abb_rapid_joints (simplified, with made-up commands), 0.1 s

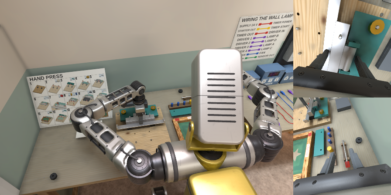R joints 85 41 -83 52 -48 82 -82, 575 -216 98, 1 74 -67, 100 -1 0, 40. L joints 97 45 -96 105 95 -88 -30, 433 179 60, 0 0 -100, 100 0 0, 76. Torso joints 321. Base. Camera -216 229 814, 72 -10 -68, -17 -99 -3
T_ROB_R: MoveAbsJ [84.8,41.1,-82.6,51.8,-48.2,82.5,-82.3], v10, fine, tool0;
T_ROB_R: g_MoveTo 40.1;
T_ROB_L: MoveAbsJ [96.7,45.0,-95.8,105.5,94.5,-87.8,-30.1], v10, fine, tool0;
T_ROB_L: g_MoveTo 75.6;
Set_torso [321.4];
Set_base [0.0,0.0,0.0];

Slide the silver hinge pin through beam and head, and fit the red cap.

T_ROB_R: MoveAbsJ [84.8,41.1,-82.5,51.5,-48.2,82.7,-82.6], v20, fine, tool0;
T_ROB_L: MoveAbsJ [97.0,45.1,-95.6,105.7,94.8,-88.1,-30.1], v20, fine, tool0;
Set_base [0.0,0.1,0.0];
